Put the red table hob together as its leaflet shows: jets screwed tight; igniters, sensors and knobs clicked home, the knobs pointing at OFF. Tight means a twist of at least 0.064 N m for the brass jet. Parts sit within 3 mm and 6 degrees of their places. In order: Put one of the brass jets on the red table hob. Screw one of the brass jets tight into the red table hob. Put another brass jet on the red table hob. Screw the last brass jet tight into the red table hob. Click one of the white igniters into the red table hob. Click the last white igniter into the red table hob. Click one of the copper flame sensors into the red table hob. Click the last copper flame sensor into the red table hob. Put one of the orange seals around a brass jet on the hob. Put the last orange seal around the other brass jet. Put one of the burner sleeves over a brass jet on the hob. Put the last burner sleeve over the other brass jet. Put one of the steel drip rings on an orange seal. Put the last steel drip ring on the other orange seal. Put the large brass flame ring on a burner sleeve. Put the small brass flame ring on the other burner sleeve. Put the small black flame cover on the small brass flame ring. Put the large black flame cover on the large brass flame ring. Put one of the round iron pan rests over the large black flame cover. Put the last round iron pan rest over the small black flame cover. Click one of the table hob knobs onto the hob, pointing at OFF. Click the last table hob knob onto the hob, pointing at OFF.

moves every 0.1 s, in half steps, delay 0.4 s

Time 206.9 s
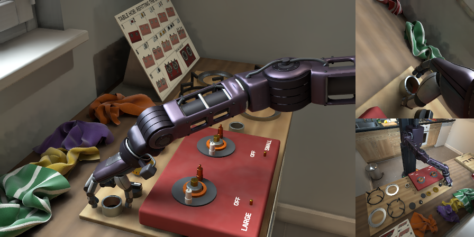C529 R466638408500600500400500507055t513505605i519573605m505574605r492533556l482533550e553579425

Rt500504500i500495500m500495500
Rt500504500i500495500m500495500
Rt500504500i500495500m500495500
Rt500499500i500501500m500495500
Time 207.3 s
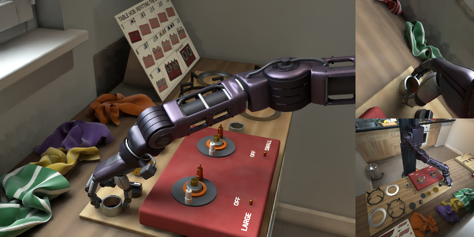C529 R466638408500600500400500507044t513510605i520566605m505567605r492533556l482533550e553579425

Rt500502500i500499500m500499500
Rt501509499i499496499m500498499r500500499l500500499
Rt501516497i499493499m500496498r500500497l500500498
Rt501509499i499496500m500497499l501500498
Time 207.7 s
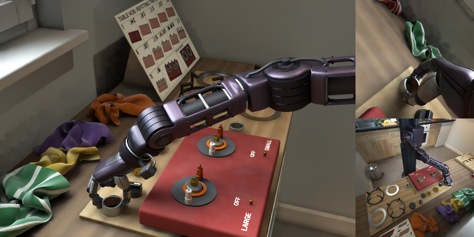C529 R466638408500600500400500507037t512512605i520562606m505562605r492533556l482533550e553579425

Rt501510499i500495499m500496499l501500498
Rt501511499i499493499m500494499r500500498l501500498
Rt501512498r500500498l500500498
R501496498r500500498l500500498
R501492498r500500498l500500498
R505480497r500500498
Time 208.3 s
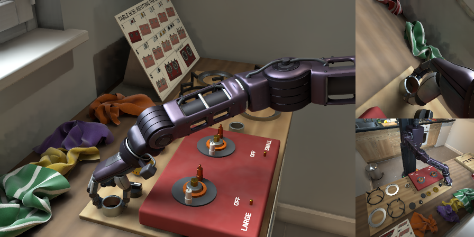C529 R466638408500600500400500507036t513514605i520563606m505562605r492533553l483533548e553579425

R513466498
R527446500r499501498l500501498
R544432501
R562428503t501514498i500492499m499494498
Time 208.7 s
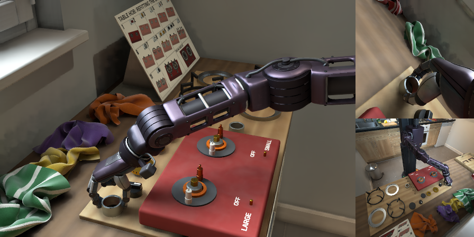C529 R466637408500600500400500507035t513514605i520562605m506561605r492533551l482533546e553579425

R575434503501498498500t501516497i499491498m499493497r500501499l500501499
R590446501t501518496i499490498m500492497
R600458503r500501499
R606466504i499491498m500493498r500501499e549466570
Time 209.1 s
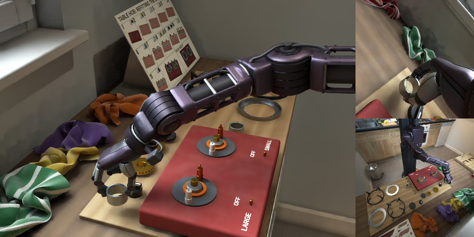C529 R471628408499600500400499508035t513514605i520562606m506561605r492534548l482534544e555573435

R603472506e549464562
R594492503
R578516500
R551530497
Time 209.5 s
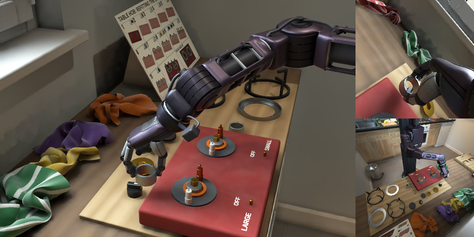C529 R487617409499600501400499507035t512514604i520562605m505561605r492535547l482535543e563565450

R528530496
R511520497t501512498i499493499m500495499r500501500
hold
hold
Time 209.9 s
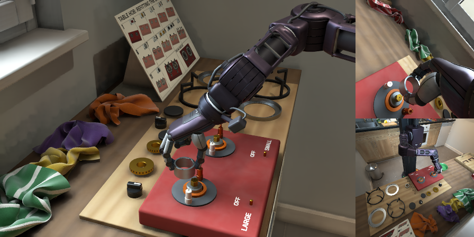C529 R505615409499600500400499507034t512514604i520562605m505561605r492535547l482535543e571562460

Rt501512498
hold
R501500498
R501502498
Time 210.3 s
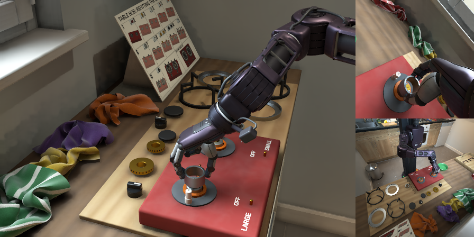C529 R508620409500600500400500507035t512514604i520562605m505561605r492536547l482535543e573564461

R501506498
R501508496
R501508496
R501510498
R501510498
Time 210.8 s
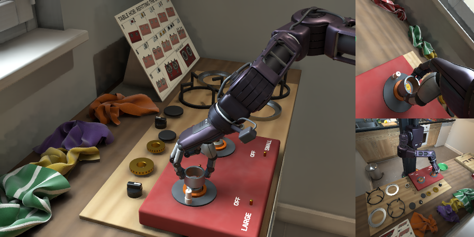C529 R508620409500600500400500507035t512514604i520562606m505561605r492536547l482535543e573564461

R501510498
R501508498
R501508498
R501506498
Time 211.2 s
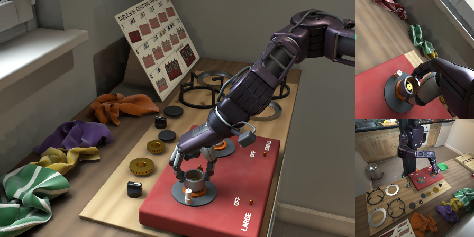C529 R508622409500600500400500507035t512514604i520562606m505561605r492536547l482535543e572565461

hold
Rt501513498
Rt502515497i499492498m500494498
Rt502517497i499491498m500493498
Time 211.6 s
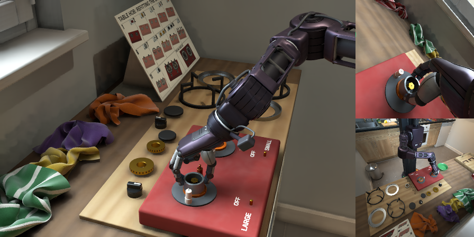C529 R508624409500600500400500507035t512514604i520562606m505561605r492536547l482535543e572567461

Rt501513498i499493499m500494499
Rt500504500i500498500m500498500
Rt500499500i500501500m500501500
Rt500497500i500503500m500504500
Rt500495500i500505500m500506500
Rt500492500i500509500m500510500r500499504l500500502
Rt500496500i500507500m500507500r500499503l500499502
Rt501499500i500504500r500498506l500498505
Rr500500503l500499503
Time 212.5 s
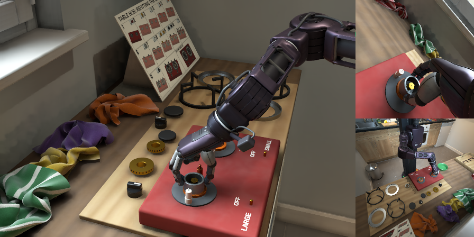C529 R508624409500600500400500507038t512512604i520564605m505562605r492536547l482535543e572567461

Rr500501503
R503494499r500500502l500500501
R503480497l500500501
R506466502t500498500i500502500m500502500
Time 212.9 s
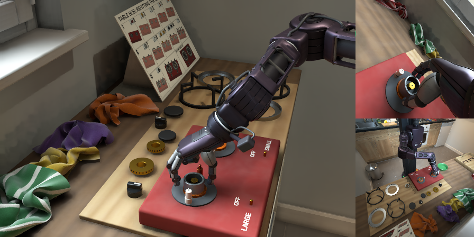C529 R508624409500600500400500507052t512506604i520571605m505571605r492535551l482534545e572567461

R512460523r500499502l501500502
R522466549
R533476574e560482549
R540486591e577484556
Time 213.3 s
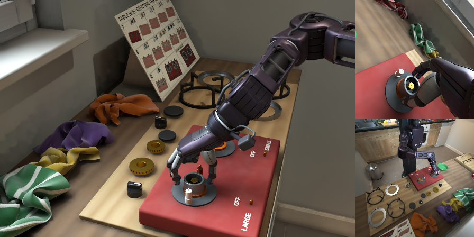C529 R508623409500600500400500507051t513507604i520572605m505571605r492535554l482533548e572566461

R542492599
R542494604
R544496606
R544496604
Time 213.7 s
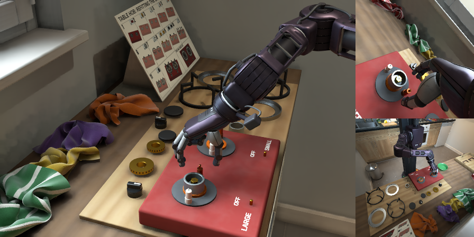C529 R512617418500600500400500507055t513506604i520573605m505573605r492534556l482533550e580563468

R544494606
R544494606e589502524
R543502602e582504518
R542516598e572508510
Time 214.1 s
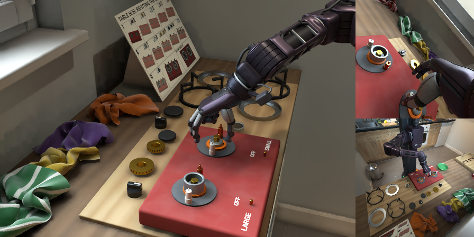C529 R520616438500600500400500507055t513506604i520573605m505573605r492534556l482533550e597563478

R540538592e561514507
R537552589
R533558582
R529556572502502501500
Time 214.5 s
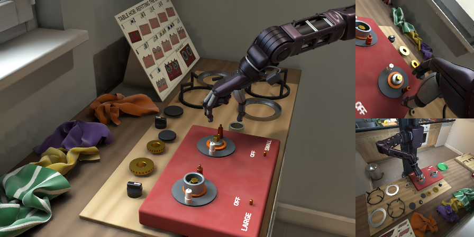C529 R529615459500600500400500506055t513506604i520573605m505573605r492534556l482533550e615563483

R522546551
R516534530
R506520513
hold
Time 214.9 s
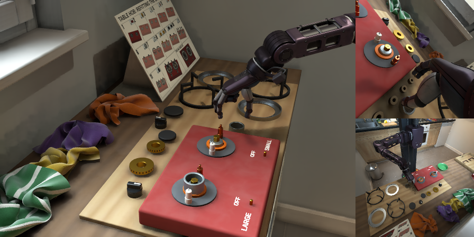C529 R537624477500600500400500506055t513506604i520573605m505573605r492534556l482533550e625566484

R501500498
hold
hold
R500506500e500512500
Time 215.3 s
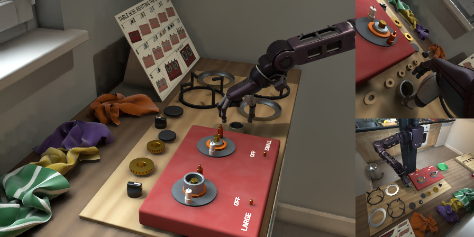C529 R540632485500600501400500507055t513506604i520573605m505573605r492534556l482533550e627568484

R499516504498500499500
R499522504
R497520501
R499516497
R499512497
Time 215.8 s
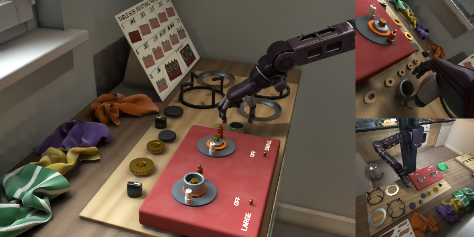C529 R540632485500600501400500507055t513506604i520573605m505573605r492534556l482533550e627568484

R501506498
R500504500
R500502500
hold
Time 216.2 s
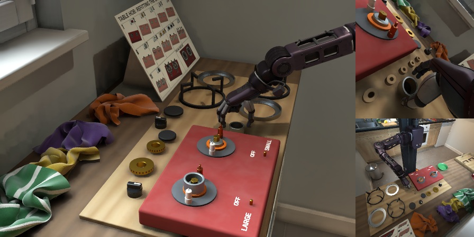C529 R540636486500600500400500507055t513506604i520573605m505573605r492534556l482533550e626570484

hold
Rt500505500i500496500m500495500
hold
Rt500505500i500496500m500495500
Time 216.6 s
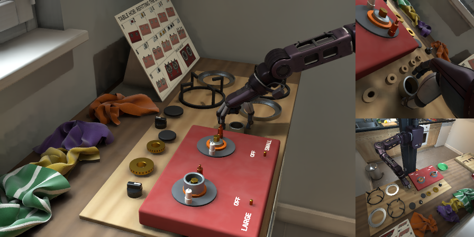C529 R540637486500600500400500507055t513506604i520573605m505573605r492534556l482533550e625570484

Rt500505500i500495500m500495500
Rt500504500i500495500m500495500
Rt500504500i500495500m500495500
Rt500504500i500495500m500495500
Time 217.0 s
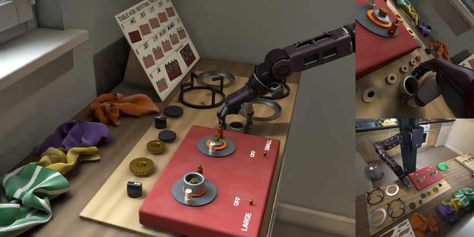C529 R540637486500600500400500507047t513509605i520570605m505569605r492534556l482533550e625570484

Rt500501500i500494500m500495500
Rt500500499i500499500m501500500
Rt500508499i499497499m500498499r500500499
Rt501516497i499495498m500496498r500500497l500500498
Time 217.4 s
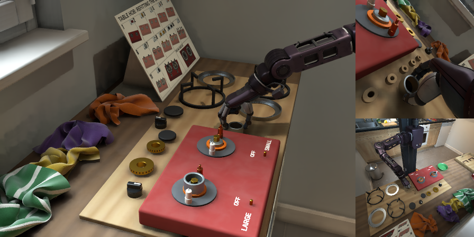C529 R540637486500600500400500507039t513513605i520565606m505563605r492534556l482533550e625570484

Rt502520496i499492498m500492497
Rt502518497i499491499
Rt501515498m500492498r500500498l500500498
Rt501512498i499492499m500494499r500500498
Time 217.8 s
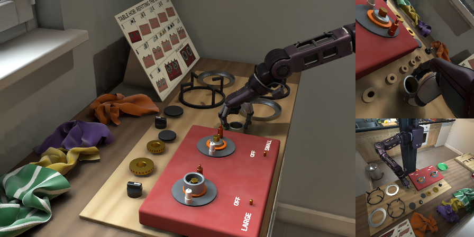C529 R540637486500600500400500507037t512513604i520564605m505562605r492534555l482533550e625570484

Rr500500498l501500498
Rr500500498l501501498
R503496497i499493499r500500498
R501486496
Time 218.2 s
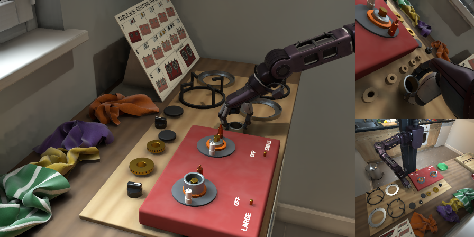C529 R540637486500600500400500507035t513515604i520563605m505561605r492534552l482533547e625570484

R499472491r499500498l500500498
R492454480
R484438465
R476424450
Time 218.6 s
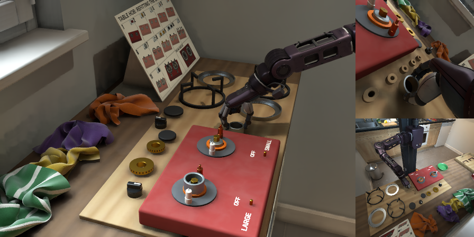C529 R540637486500600500400500507035t512515604i520563605m505561605r492534550l483534545e626570484

R471420438t502513498r500501499l500501499
R468422431t502515498i500492499m499493498
R463432425t502517497m499492498r500501499
R460450420t502518496i499490498r500501500
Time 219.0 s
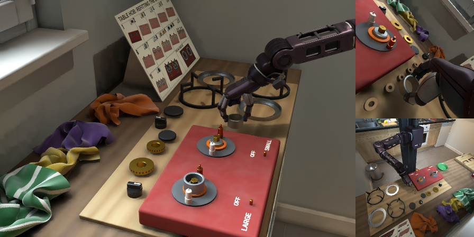C529 R538628482500600500400500507035t513515604i520563605m505561605r492533548l482534543e626569484

R457472413e438484491
R460498416r500501500e439486489
R468524429m500492497
R480538450
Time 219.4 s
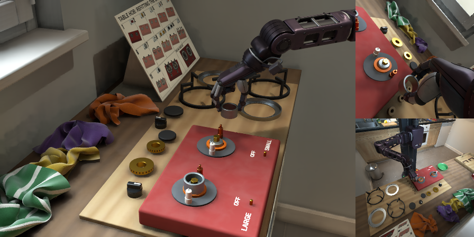C529 R531614469500600500400500507034t513515605i521564606m505561605r492534547l482535543e621566483

R491540470
R497530484t501515497i499491498m500494498r500501499
Rt500512498i499493499m501496499
hold
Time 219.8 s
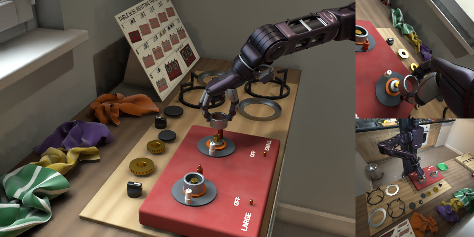C529 R524614454500600500400500507034t513515604i520563605m504561605r492535547l482535542e609564482

hold
R501500498m500495499
R502502501
R502504501
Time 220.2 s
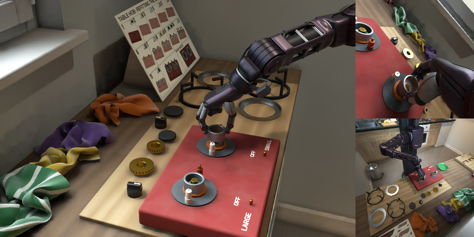C529 R523620451500600500400500507035t513515604i520563605m505561605r492536547l482535542e605566481

R503506499
R503508497
R503510497
R501510498
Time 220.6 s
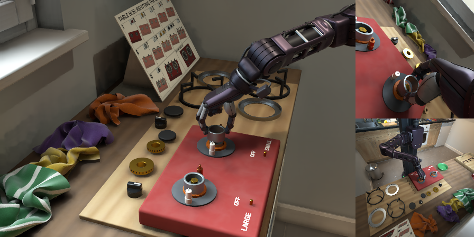C529 R523620452500600500400500507035t513515604i520564605m505561605r492536547l482535542e606566481

R501512498
R499512497
R501510498
R501508498
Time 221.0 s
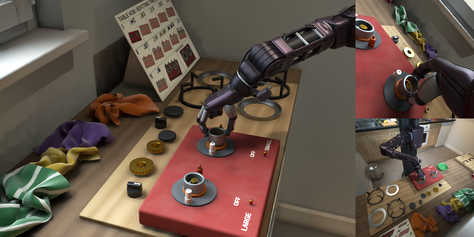C529 R523622451500600500400500507035t513515604i520564605m505561605r492536547l482535542e606567481

hold
Rt502514497i499492498m500493498
Rt502516497i499491499
Rt502518496i499490498m500492497
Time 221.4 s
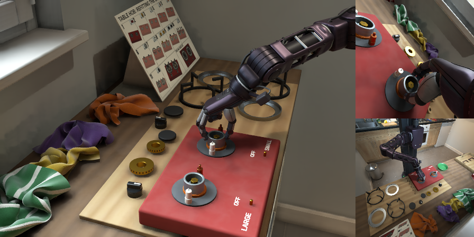C529 R523624451500600500400500507035t513515604i520563605m505561605r492536547l482535542e605568481

hold
Rt501509499i499495499m500496499
Rt500499500i500501500m500500501
R501502496t500498500i500502500m500502500
Rt500496500i500504500m500504500
R503490499t500493500i500508500m500510500r500500501l500499501
R502472501i500506500m500509500r500498505l500499502
R506454513t500512500i500488500m500492500r500498509l500498508
R511448531501500498500t500514500i500488500
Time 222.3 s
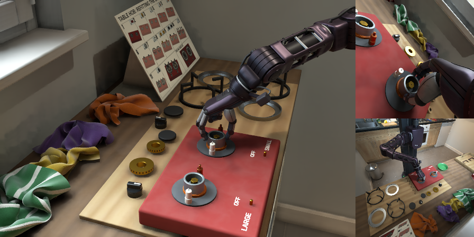C529 R523624451500600500400500507038t513513604i520565605m505562605r492536547l482535542e605568481

R519458559499500496500t500513500i499488500m500488500
R526478582500500494500t500503499i499498499m500498499r500500501
R532502598501500492500t501508498i499495499m500497499r500500499l501500499
R531518607501500490500t500501500i500498500m500499500r500499500l501500500
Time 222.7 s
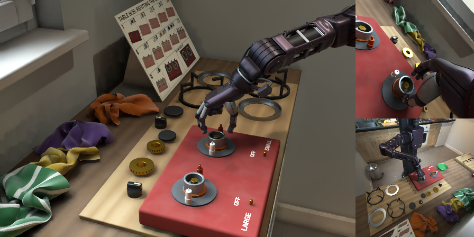C529 R524618453500600500400500507038t512514605i521564606m505565605r492534553l482533547e607566481

R531530607500500487500t501507498i500495499m500495499r500500499l500500499
R530534602500500487500t501511497i500494499m500493498r500500497l500500498e515504500
R531536600500500487500t500500501i500499500m500499500r500501500l500500501e508504502
R533538601500500487500t500503500i500498500m500499500r500500499l500500499e497506501
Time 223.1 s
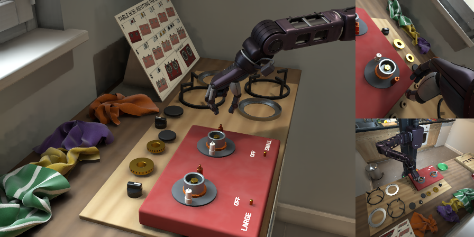C529 R529616470505600500400505507020t513524604i519556605m505557605r492534555l482533550e615565483

R534538603502500488500t499492502i500504501m500503502r500500502l500500501e491510501
R534534605502500488500e480510498
R533532599501500490500l500500501
R531530588501500492500
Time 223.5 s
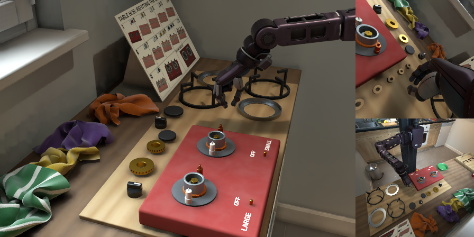C529 R536622490513599499401513507011t513529603i520552604m505553604r492534554l482533549e619567483

R525528567
R515526545503500497500
R507518523
hold
